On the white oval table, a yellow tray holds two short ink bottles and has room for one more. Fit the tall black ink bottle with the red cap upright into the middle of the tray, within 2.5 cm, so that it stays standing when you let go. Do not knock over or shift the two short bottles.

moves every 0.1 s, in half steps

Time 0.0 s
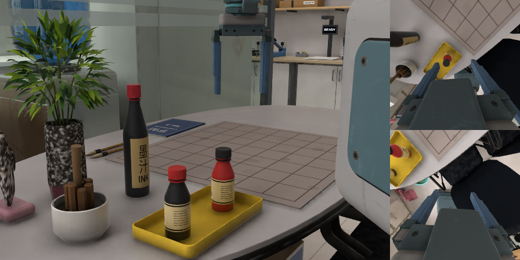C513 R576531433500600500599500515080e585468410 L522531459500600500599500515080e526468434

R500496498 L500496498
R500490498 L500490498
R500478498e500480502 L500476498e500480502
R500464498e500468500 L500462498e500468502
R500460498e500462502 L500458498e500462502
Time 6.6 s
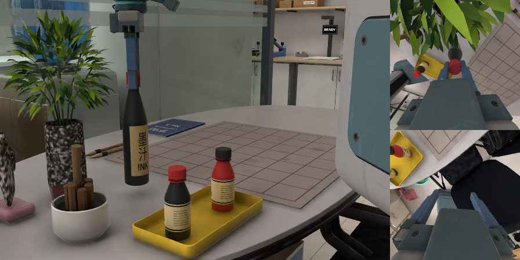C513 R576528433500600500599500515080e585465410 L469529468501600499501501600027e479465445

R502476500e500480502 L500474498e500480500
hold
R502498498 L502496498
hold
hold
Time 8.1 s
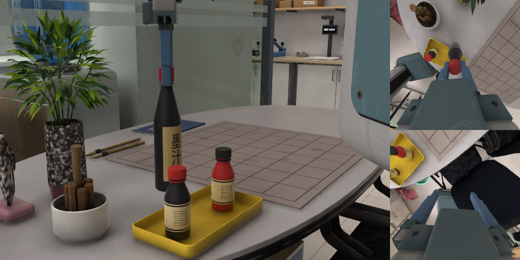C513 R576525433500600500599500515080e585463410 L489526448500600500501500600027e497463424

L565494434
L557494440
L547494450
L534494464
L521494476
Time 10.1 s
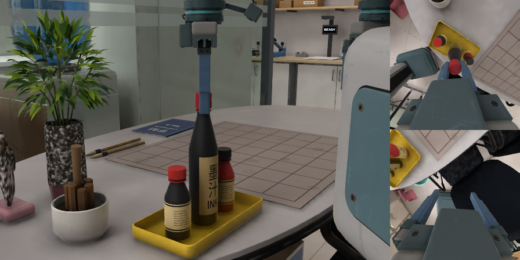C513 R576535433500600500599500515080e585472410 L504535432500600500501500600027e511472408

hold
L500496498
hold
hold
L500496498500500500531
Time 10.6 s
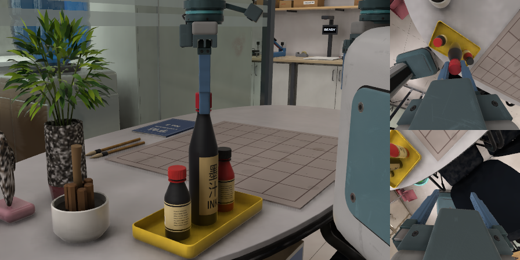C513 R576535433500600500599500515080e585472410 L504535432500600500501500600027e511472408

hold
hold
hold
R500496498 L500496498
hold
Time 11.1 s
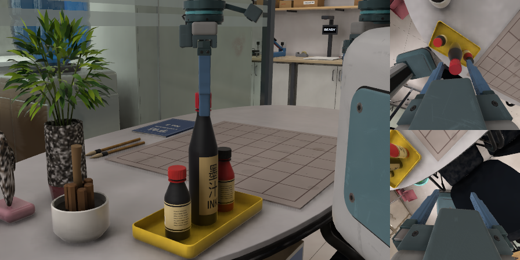C513 R576535433500600500599500515080e585472410 L504535432500600500501500600058e511472408

hold
hold
hold
hold
R500492498 L502492498
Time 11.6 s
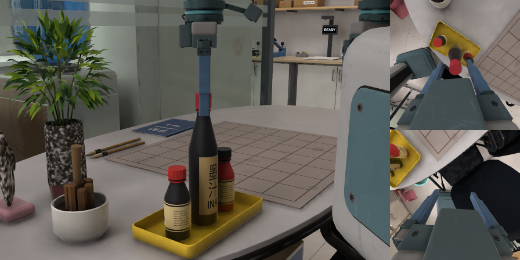C513 R576535433500600500599500515080e585472410 L503535432500600500501500600058e511472408

R500480498e500482500 L502478498e500482502
R502462498e500466500 L500462498e500466502
R502448498e500456500 L500448498e500456502
R502438498e500454500 L500438498e500454502
R500438498e500454500 L500438498e500454502
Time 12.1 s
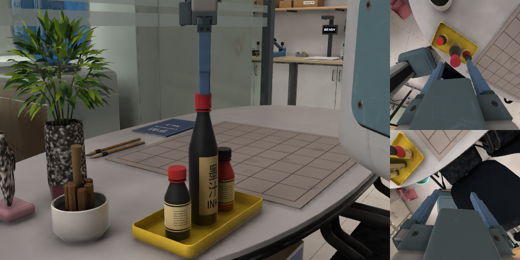C513 R576525433500600500599500515080e585463410 L504525432500600500501500600058e511463408

R500440498e500456500 L500440498e500456502
R500438498e500456500 L500438498e500456502
R500444498e500456500 L502444498e500456502
R500458498e500460500 L502456498e500460502
R500476498
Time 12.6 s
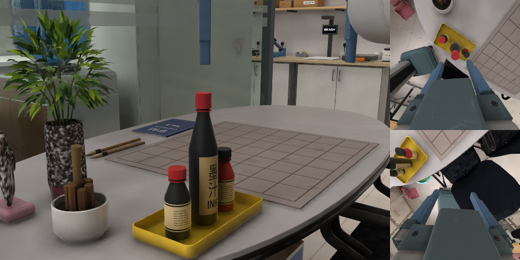C513 R576514433500600500599500515080e585451410 L504515432500600500501500600058e511451408

hold
hold
L500498498
hold
hold
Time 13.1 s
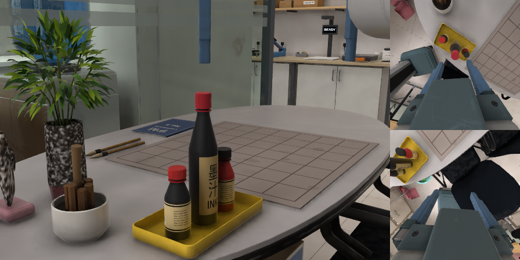C513 R576514433500600500599500515080e585451410 L504514432500600500501500600058e511451408

hold
hold
hold
hold
hold
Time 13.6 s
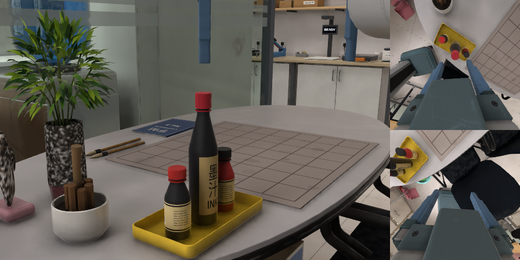C513 R576514433500600500599500515080e585451410 L504514432500600500501500600058e511451408

done
